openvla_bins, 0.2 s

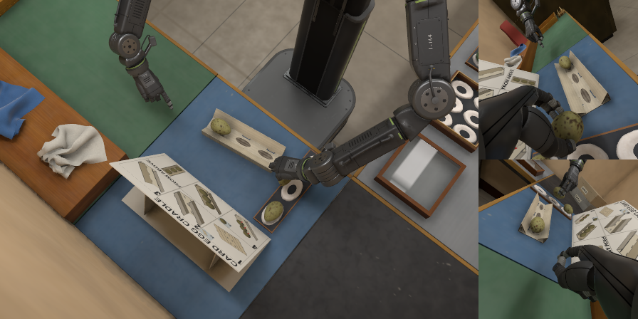R -245 -191 1459, 0 31 95, 59 77 -25, 0, tips 27 66 79, 24 92 102, 5 34 54, -8 32 49, -18 31 46. L 134 34 1387, 0 31 95, 93 34 -12, 39, tips 13 -11 104, 20 -63 105, 5 -63 105, -8 -34 48, -18 -34 44. Base. Camera 1419, 1 -31 -95

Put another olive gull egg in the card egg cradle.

128 128 128 128 128 128 0 128 128 128 128 128 128 128 128 128 128 128 128 128 128 128 120 121 131 128 121 109 76 128 128 128 128 128 128 128 128 128 128 128 128 128 128 128 128 128 128
